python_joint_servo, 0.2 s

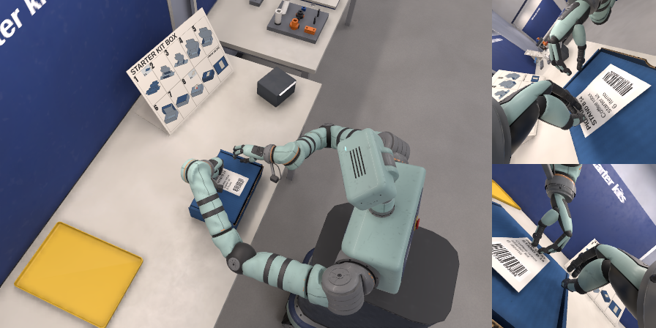R joints 52 35 -34 129 32 -108 88, 560 -98 909, 54 4 -84, 84 5 54, 14, tips 13 26 105, 18 53 105, 3 53 105. L joints 81 19 -24 65 107 -108 -9, 607 -17 890, 0 -3 -100, -2 100 -3, 8, tips 13 -29 104, 17 -49 105, 4 -49 105. Torso joints 144. Base. Camera 234 584 2137, 21 -47 -86, -91 -41 0
right.servo_j([0.913, 0.605, -0.599, 2.254, 0.566, -1.890, 1.537])
right.gripper.move(0.014)
right.move_thumb(0.013, 0.026, 0.105)
right.move_index(0.018, 0.053, 0.105)
right.move_middle(0.003, 0.053, 0.105)
left.servo_j([1.411, 0.326, -0.424, 1.138, 1.866, -1.879, -0.151])
left.gripper.move(0.008)
left.move_thumb(0.013, -0.029, 0.104)
left.move_index(0.017, -0.049, 0.105)
left.move_middle(0.004, -0.049, 0.105)
torso.move(0.144)
base.move(0.000, 0.000, 0.000)

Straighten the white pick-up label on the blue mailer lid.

right.servo_j([0.913, 0.620, -0.613, 2.243, 0.563, -1.867, 1.543])
right.gripper.move(0.015)
right.move_middle(0.003, 0.053, 0.106)
left.servo_j([1.406, 0.325, -0.423, 1.137, 1.861, -1.874, -0.159])
left.gripper.move(0.010)
left.move_thumb(0.012, -0.027, 0.105)
torso.move(0.143)
